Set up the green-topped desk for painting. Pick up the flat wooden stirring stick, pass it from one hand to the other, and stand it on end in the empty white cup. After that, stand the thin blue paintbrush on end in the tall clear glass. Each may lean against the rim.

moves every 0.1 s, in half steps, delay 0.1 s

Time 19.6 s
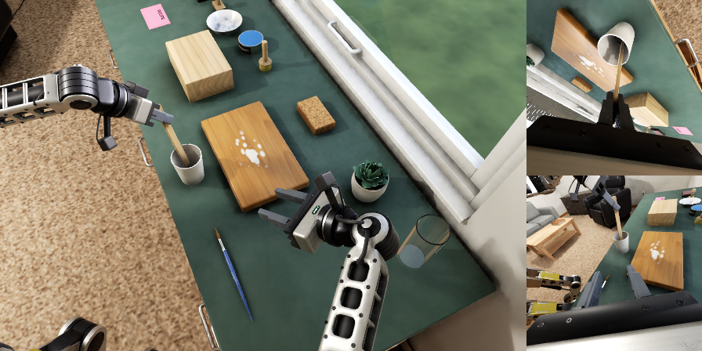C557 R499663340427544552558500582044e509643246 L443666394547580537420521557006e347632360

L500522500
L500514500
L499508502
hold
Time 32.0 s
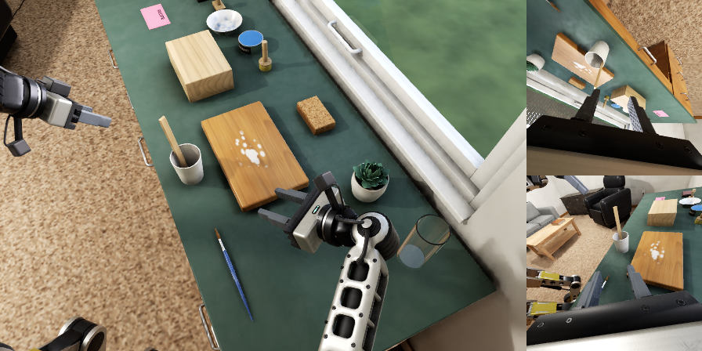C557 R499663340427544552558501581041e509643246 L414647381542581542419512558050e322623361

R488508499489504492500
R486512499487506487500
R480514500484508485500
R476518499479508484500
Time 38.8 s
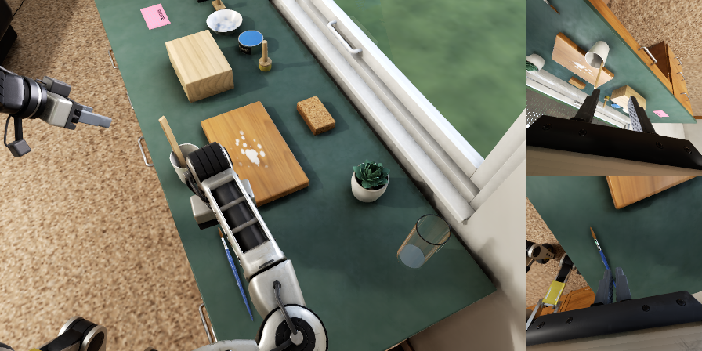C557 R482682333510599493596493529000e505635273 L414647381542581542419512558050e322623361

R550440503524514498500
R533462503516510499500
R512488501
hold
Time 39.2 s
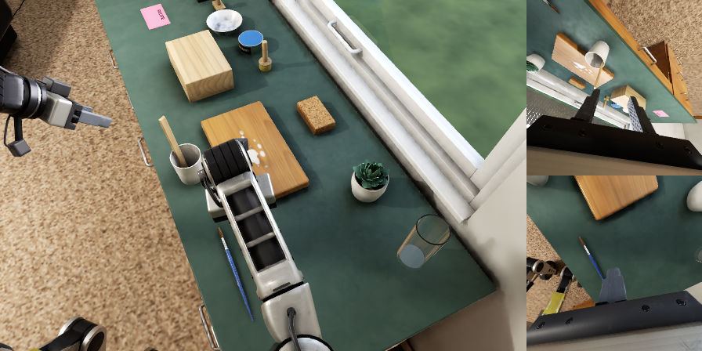C557 R490672334511599506597488520000e508632264 L414647380542581542419512558050e322623361

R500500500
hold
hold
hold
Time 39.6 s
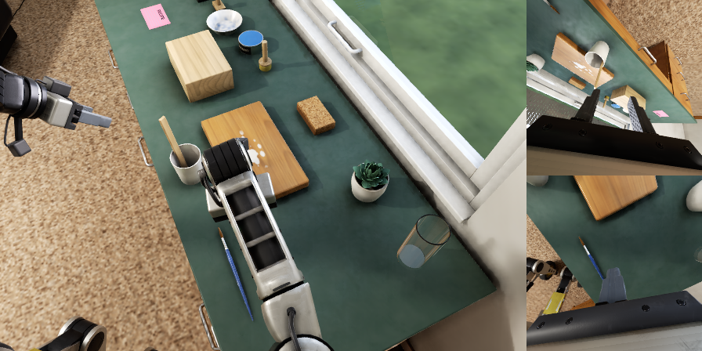C557 R490672334511599506597488520000e508631264 L414647381542581542419512558050e322623361

hold
hold
R493510500500498500533
R487520497499498502500
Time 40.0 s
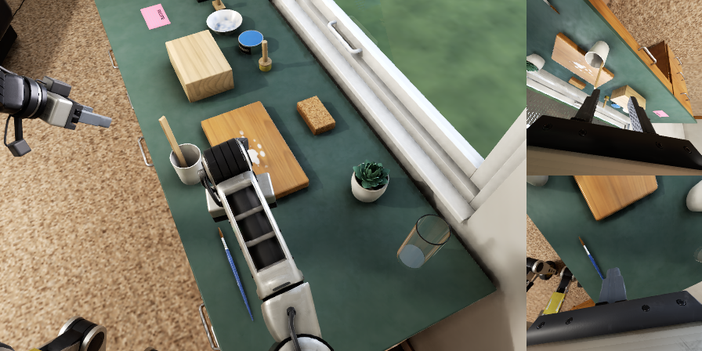C557 R490672334511599506597488520000e508631264 L414647381542581542419512558050e322623361

R478532496498496503500
R471542495499494504500
R471548495499492504500
R474548495498492503500
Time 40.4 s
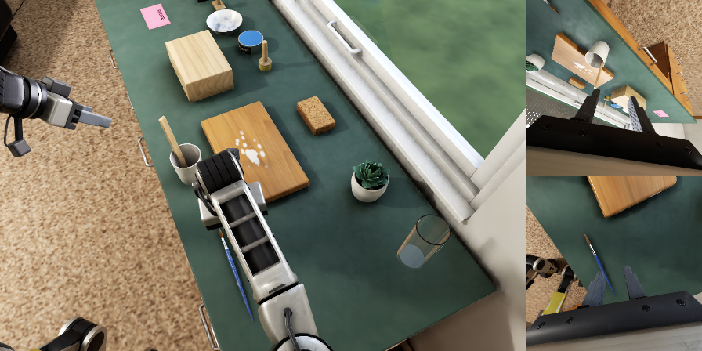C557 R485680333508600505597491524033e508634265 L414647381542581542419512558050e322623361

R474548495496494505500
R475548496496494505500
R478546496498492503500
R482544497499492504500
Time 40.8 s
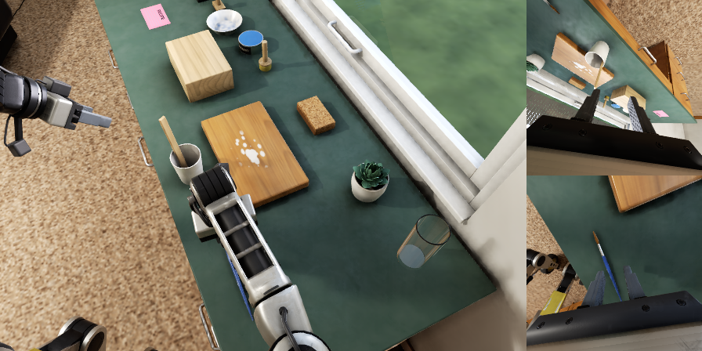C557 R479690332505600503595494529033e507638265 L414647381542581542419512558050e322623361

R485544496498492506500
R487544497496494505500
R491540498498494503500
R494538498498494503500
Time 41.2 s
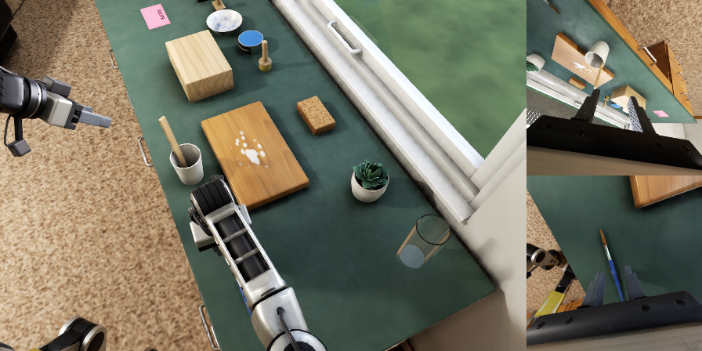C557 R476700331502600501594498534033e507642266 L414647381542581542419512558050e322623361

R497528500499494502500
R499518502500496503500
R500508500
hold
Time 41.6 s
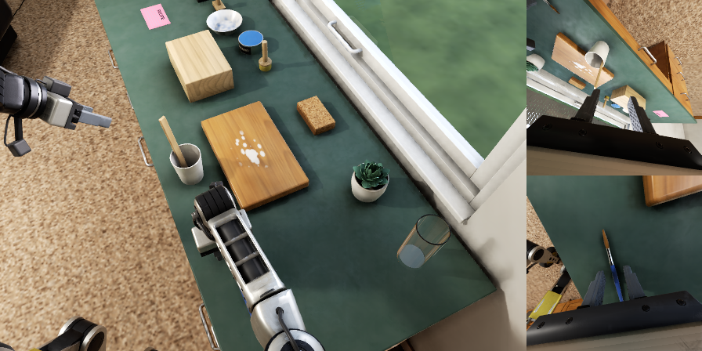C557 R476706331500600500593500538033e506644266 L414647381542581542419512558050e322623361

hold
R500502500
R500506500
R498508499
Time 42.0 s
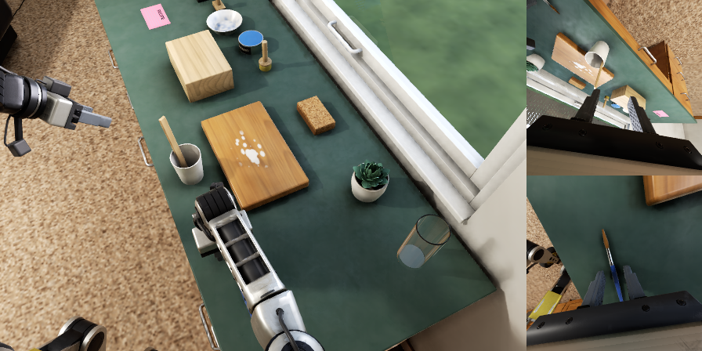C557 R476706331500600501593500538033e506644266 L414647381542581542419512558050e322623361

R498510499
R498510499
hold
R500504500
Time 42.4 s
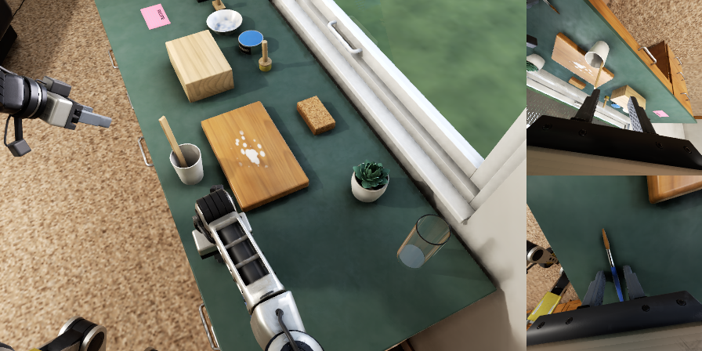C557 R475708331499600501593500538033e506645266 L414647381542581542419512558050e322623361

hold
R500502500
R500502500
hold
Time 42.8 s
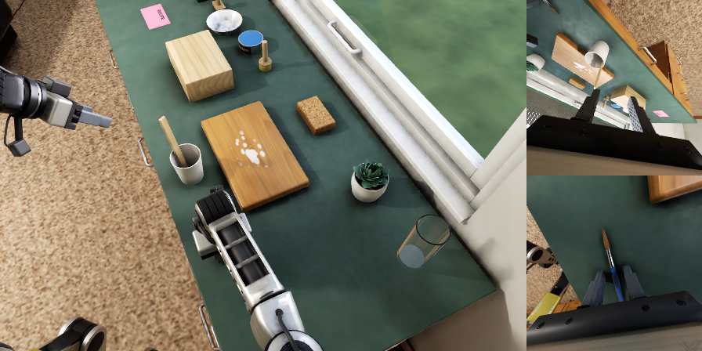C557 R475709331500600501593500538033e506645266 L414647381542581542419512558050e322623361

R500502500
R500502500
R500504500
hold
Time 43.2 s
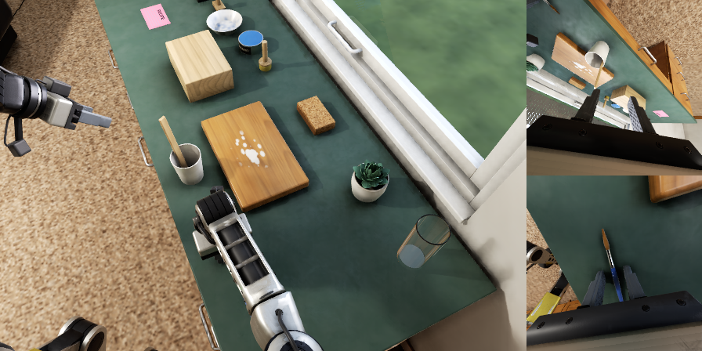C557 R475709331500600501593500538033e506646266 L414647381542581542419512558050e322623361

R500500500
hold
hold
hold
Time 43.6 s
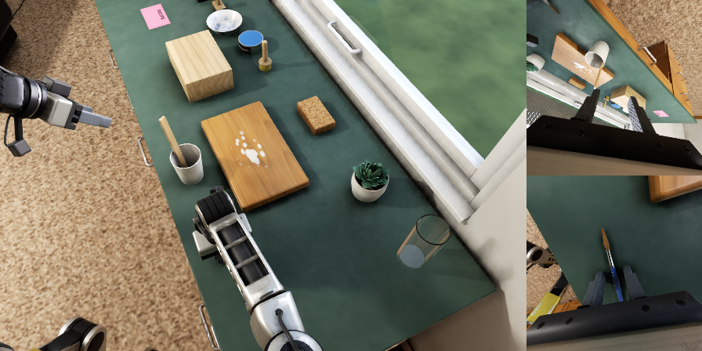C557 R475709331500600500593500538033e506646266 L414647381542581542419512558050e322623361

hold
hold
R500500500500500500467
hold
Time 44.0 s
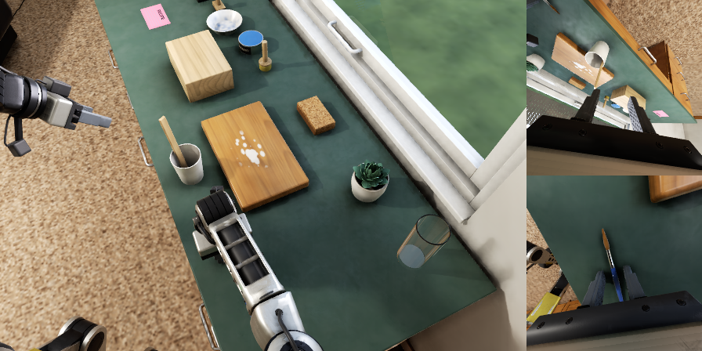C557 R475709331500600501593500538031e506646266 L414647381542581542419512558050e322623361

hold
hold
hold
hold
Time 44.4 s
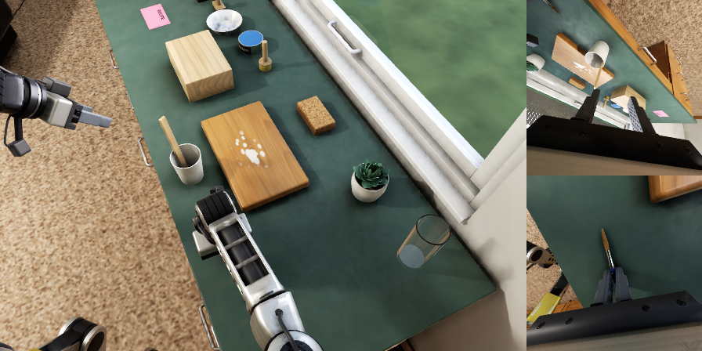C557 R475709331500600501593500538007e506646266 L414647381542581542419512558050e322623361

hold
hold
R500496500
R500490500
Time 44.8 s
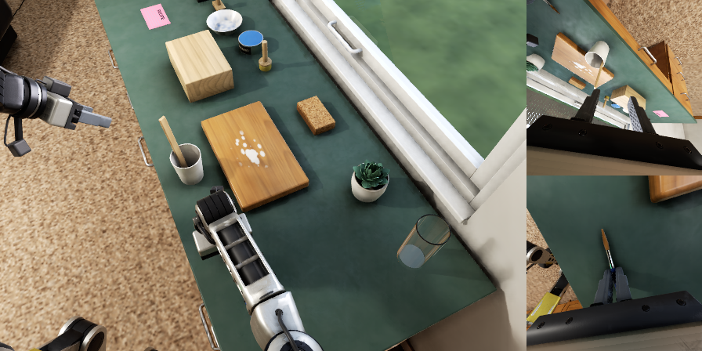C557 R475709331500600501593500538007e506645266 L414647381542581542419512558050e322623361

R500482500
R500476500
R502474501
R503474500
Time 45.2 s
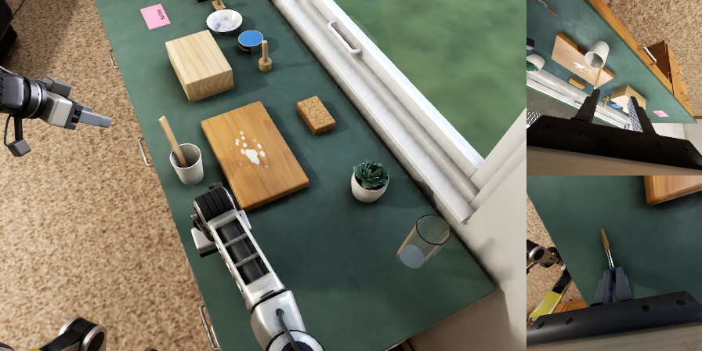C557 R475705331500600501593500538007e506644266 L414647381542581542419512558050e322623361

R501478498
R501484498
R500492500
hold
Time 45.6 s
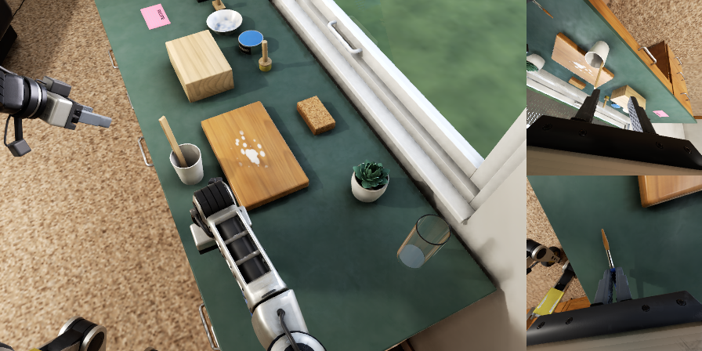C557 R476701331500600501593500538008e507643266 L414647381542581542419512558050e322623361

R500500500
hold
hold
R503496500
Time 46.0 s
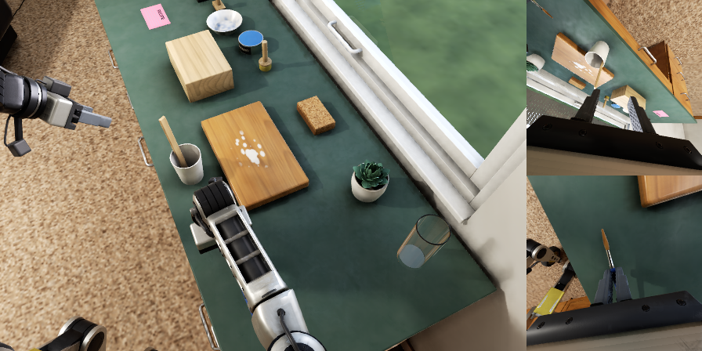C557 R476700331500600501593500538008e507643266 L414647381542581542419512558050e322623361

R506490499503502500500
R508486499504502501500
R511482498506502499500
R517478501507504500500
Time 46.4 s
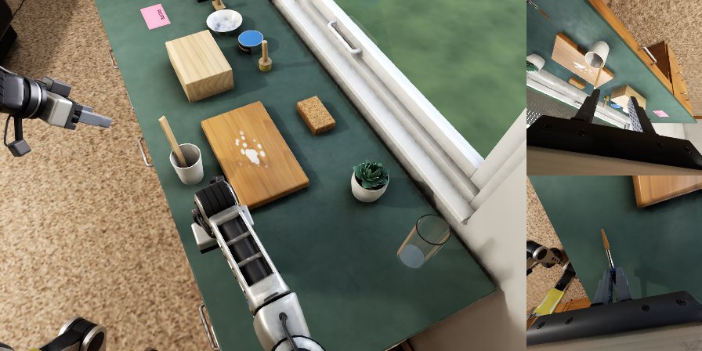C557 R477698331499600503593500537008e507642264 L414647381542581542419512558050e322623361

R520474500510504500500
R526470499512504501500
R530464500514506501500
R536458502517508501500
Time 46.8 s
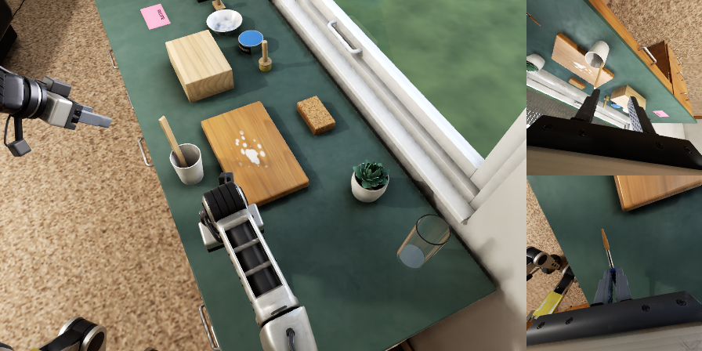C557 R483691331500599513594496533008e509638257 L414647381542581542419512558050e322623361

R540454503520508500500
R544450501522508501500
R548448504522510501500
R549448505524510501500
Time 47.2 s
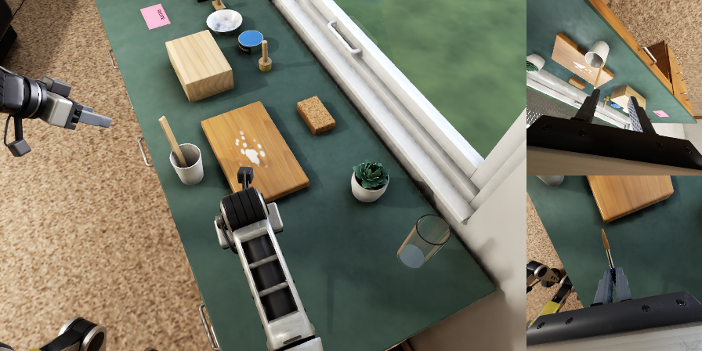C557 R493680331500596528596492525008e510634246 L414647380542581542419512558050e322623361

R552448507524510501500
R555448507524512501500
R557448508526512502500
R558448506527512501500
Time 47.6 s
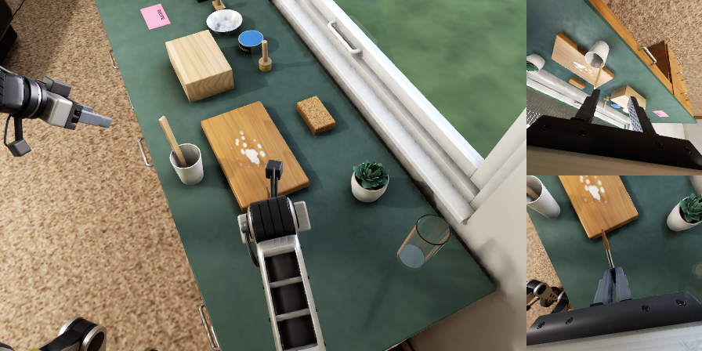C557 R503670333502590544598489516008e510631239 L414647381542581542419512558050e322623361

R561448506527512501500
R562450507527512501500
R563450510529512502500
R566452510529512502500
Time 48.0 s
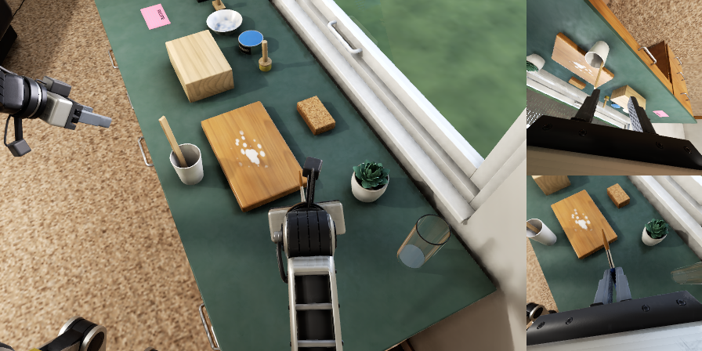C557 R519657334507577563599488503008e508628229 L414647381542581542419512558050e322623361

R567452508527512501500
R568452507527512501500
R569454505527512501500
R569456505527512501500
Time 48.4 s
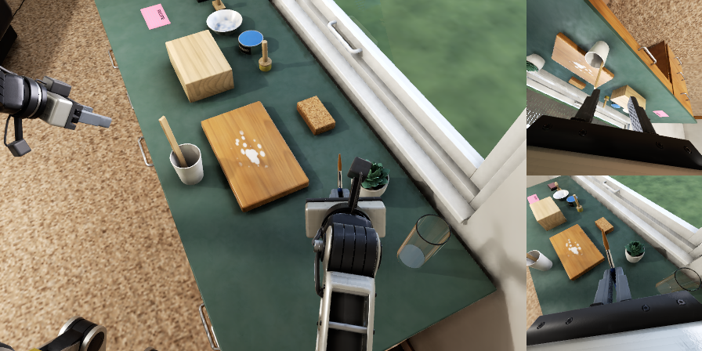C557 R534646336513562577599490492008e507626226 L414647380542581542419512558050e322623361

R566458505527512501500
R566460505526510499500
R569462505524510501500
R568468504523510500500
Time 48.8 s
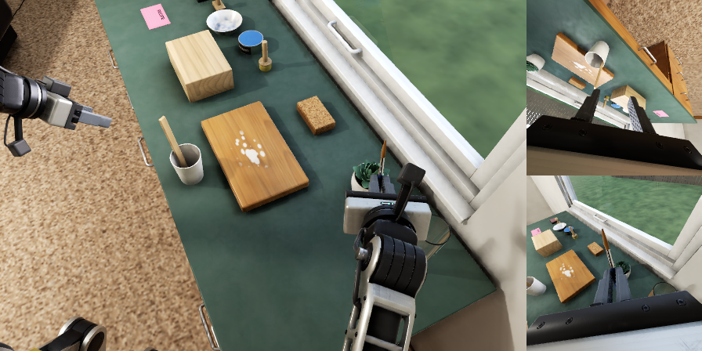C557 R547638337518548586598492484008e507626225 L414647380542581542419512558050e322623361

R566470503523510500500
R566474503522510501500
R564480501519508502500
R560484501516508499500
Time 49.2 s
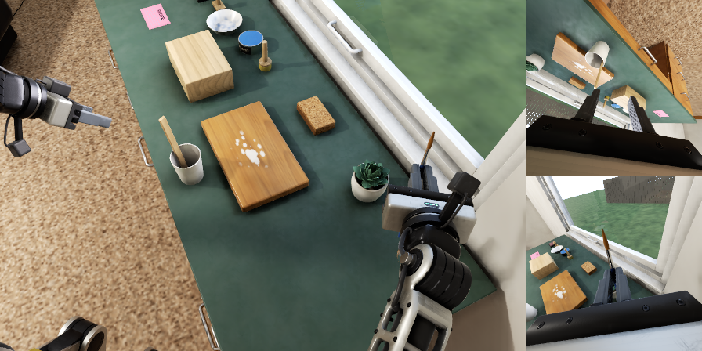C557 R562632337524533591597496476008e508627229 L414647381542581542419512558050e322623361

R556488500516508499500
R547494501512506501500
R541496499509504502500
R533498500506502499500
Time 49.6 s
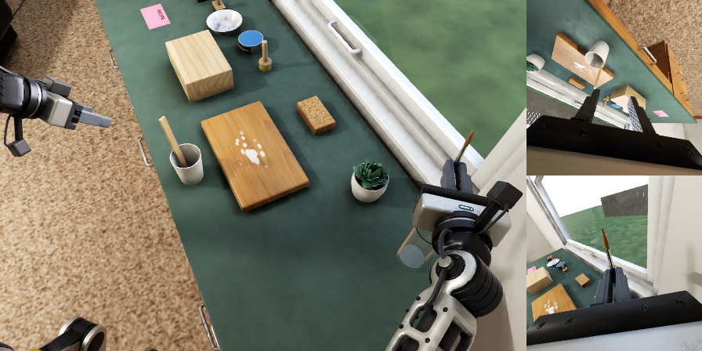C557 R573630337528524593596499471008e509629234 L414647381542581542419512558050e322623361

R526500499503502500500
R521500499e505496514
R516502499
hold
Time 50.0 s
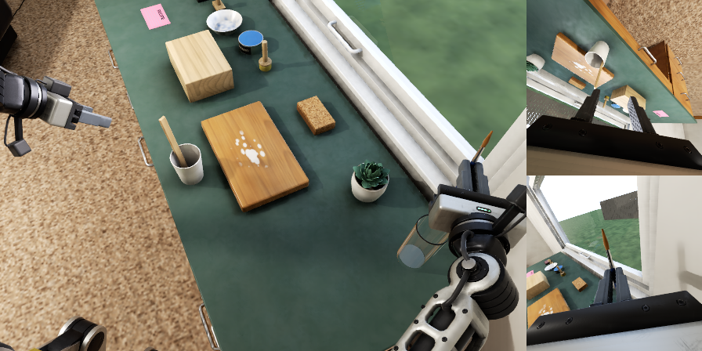C557 R579630337529522593595500470008e510630238 L414647381542581542419512558050e322623361

hold
R500500500
hold
hold
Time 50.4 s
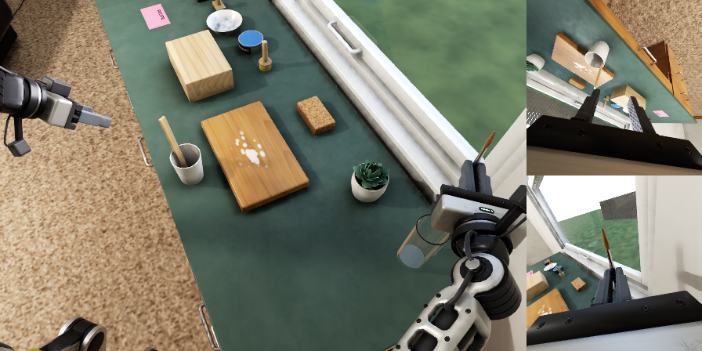C557 R580630337530522593595500470008e510630239 L414647381542581542419512558050e322623361

R500506500
R500512500
R500520500
R500526500
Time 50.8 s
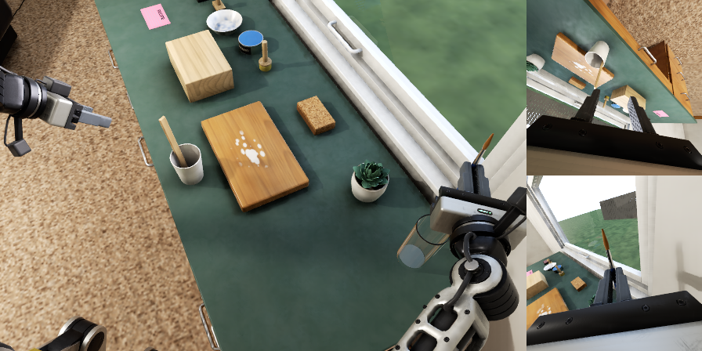C557 R579633337529522593595500470008e510631239 L414647381542581542419512558050e322623361

R500532497
R500538497
R498540499
R499538502
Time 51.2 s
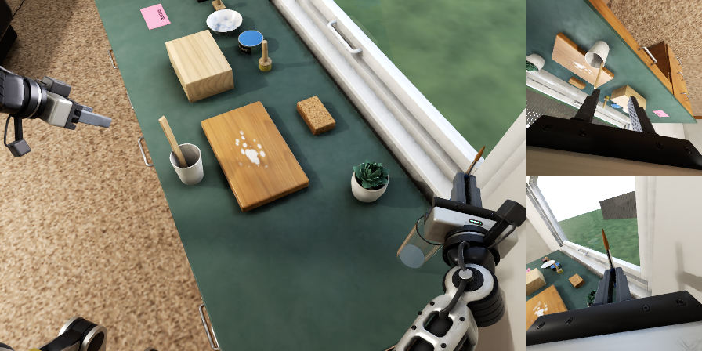C557 R579639337530522593595500470008e509632238 L414647380542581542419512558050e322623361

R500536500
R500538500
R500538500
R500538500
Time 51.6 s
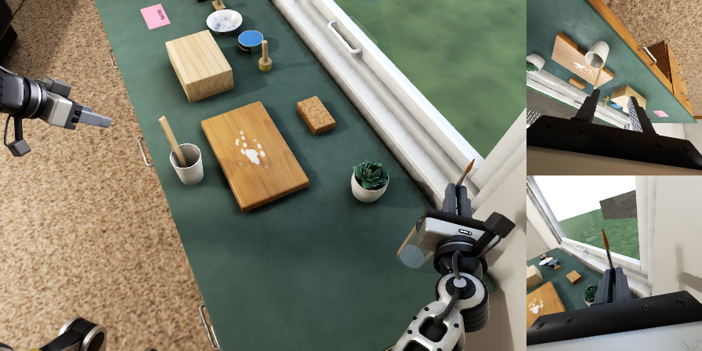C557 R579648337529522593595500470008e509634238 L414647381542581542419512558050e322623361

R498538499
R498538499
R500538500
R500540500
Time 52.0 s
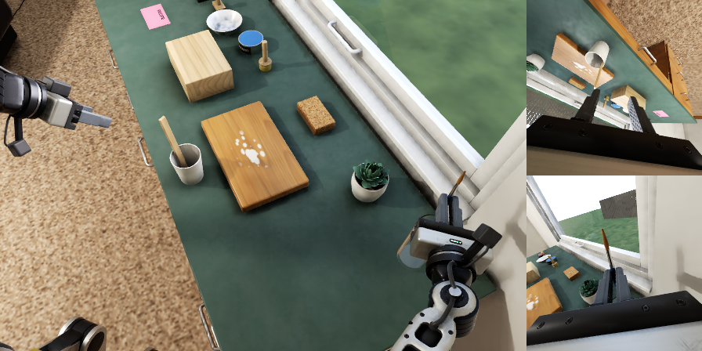C557 R579656337529522593595500470008e509636238 L414647381542581542419512558050e322623361

R498534499
R498530499
R500522500
R500516500
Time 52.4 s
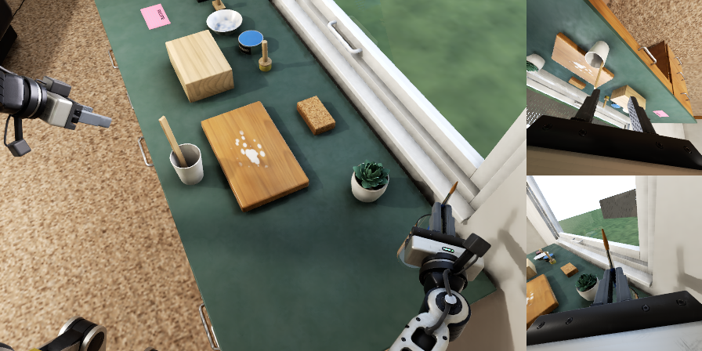C557 R579664336529522593595500470008e509640239 L414647381542581542419512558050e322623361

R500508500
R500502500
hold
hold
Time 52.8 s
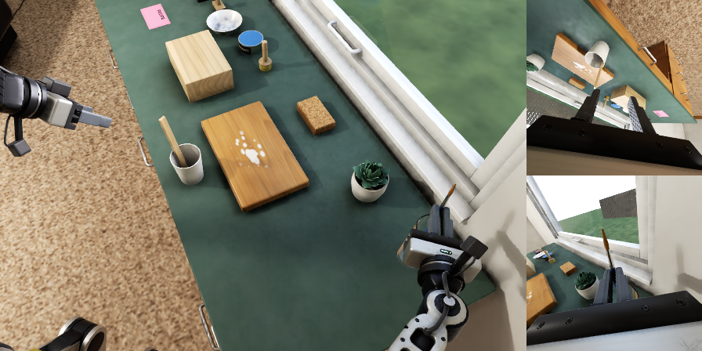C557 R579665336530522593595500470008e509641239 L414647381542581542419512558050e322623361

R500500500
R500504500
R500508500
R500510500
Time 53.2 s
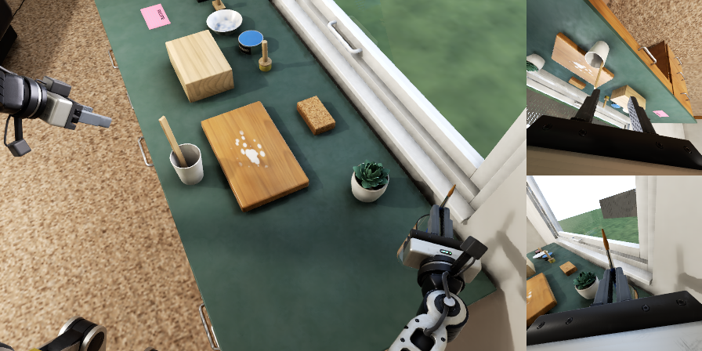C557 R579666336530522593595500470008e509641239 L414647381542581542419512558050e322623361

R500508500
R498508499
R498508499
R500506500
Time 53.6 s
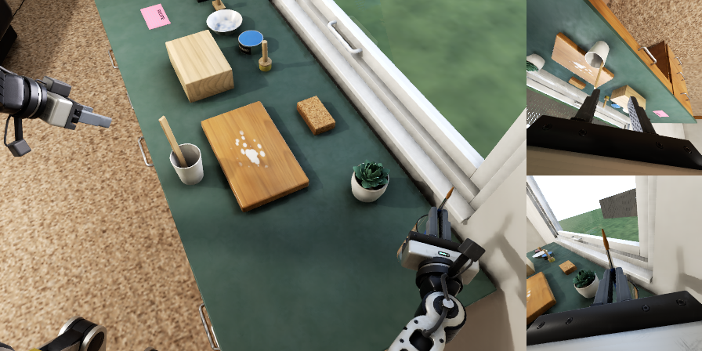C557 R579668336530522593595500470008e508642239 L414647381542581542419512558050e322623361

hold
R499502502
hold
hold
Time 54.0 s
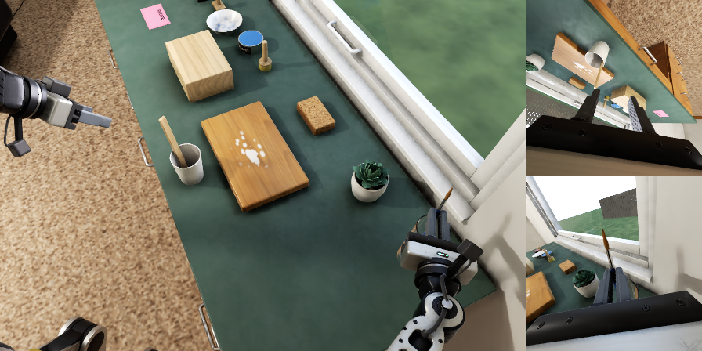C557 R579668336529522593595500470008e508642240 L414647381542581542419512558050e322623361

hold
R500500500500500500540
R500500500501500498540
R500500500501500498540
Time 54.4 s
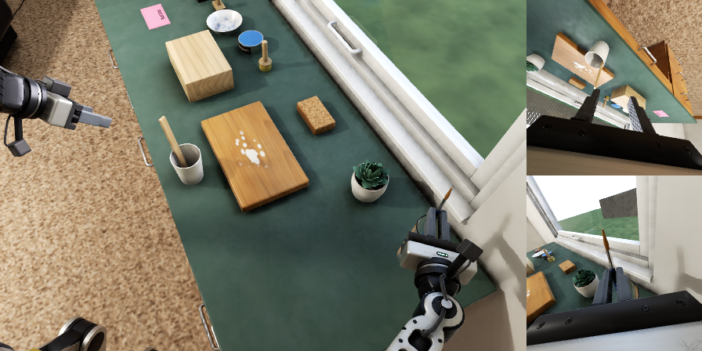C557 R579668336530522593595500470040e508643240 L414647381542581542419512558050e322623361

hold
hold
hold
hold
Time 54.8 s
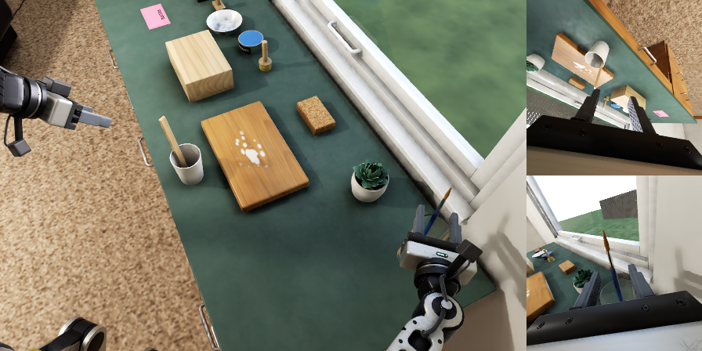C557 R579668337530522593595500470049e508643240 L414647381542581542419512558050e322623361

hold
hold
hold
R500494493
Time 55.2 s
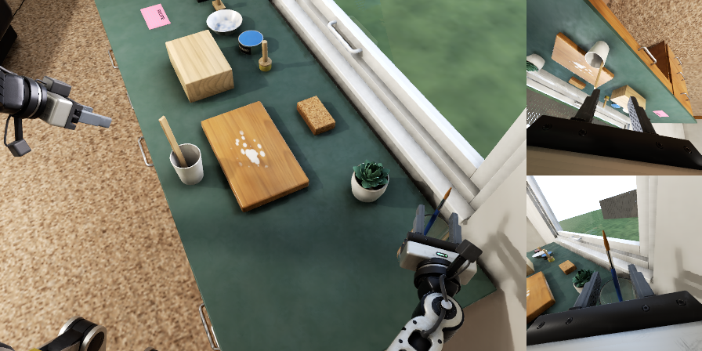C557 R579668337530522593595500470049e508643240 L414647381542581542419512558050e322623361

R497486485
R491478476
R486472469
R484468462
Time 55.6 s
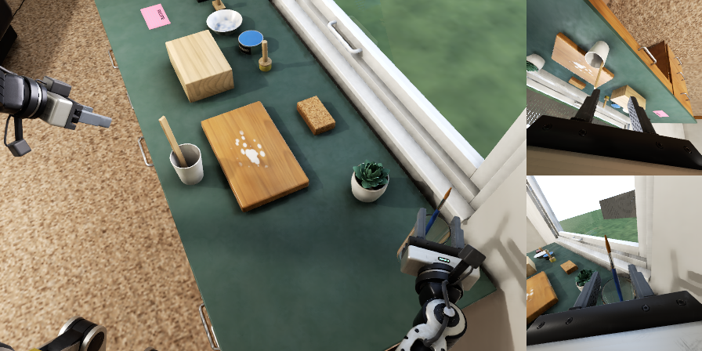C557 R577665332530522593595500470049e508640235 L414647381542581542419512558050e322623361

R482466461
R479468459
R476468456
R474468452e482436458
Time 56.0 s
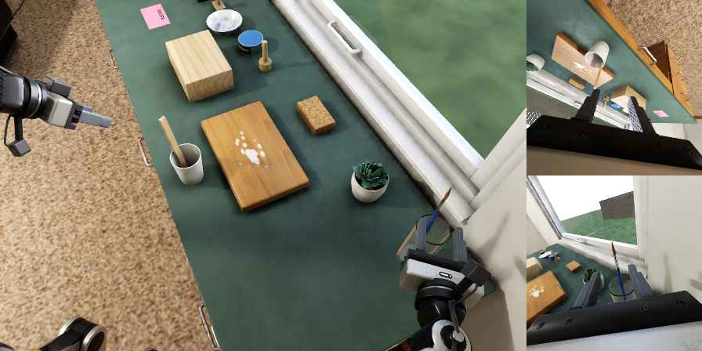C557 R573658323530522593595499470049e507628226 L414647381542581542419512558050e322623361

R476468452e478444460
R482476458e480460467
R485486471
R491492486
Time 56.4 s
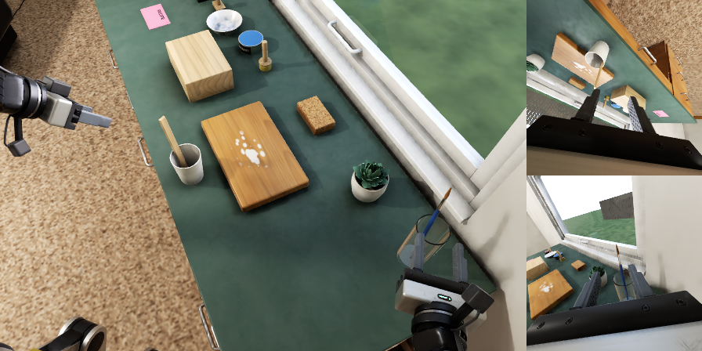C557 R568651313530522593595500469049e502614216 L414647381542581542419512558050e322623361

hold
hold
hold
R500500500
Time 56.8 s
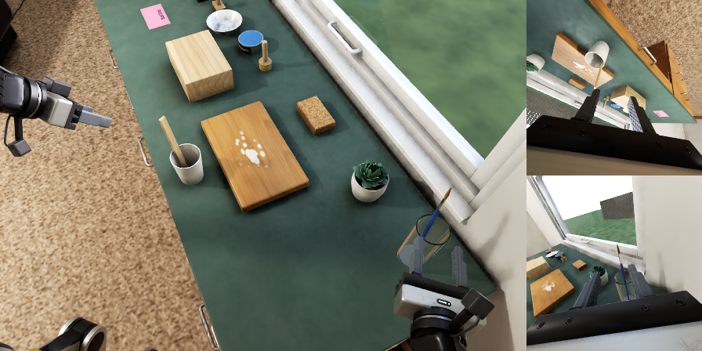C557 R567651313530522593595500470049e501614216 L414647380542581542419512558050e322623361

hold
hold
hold
hold
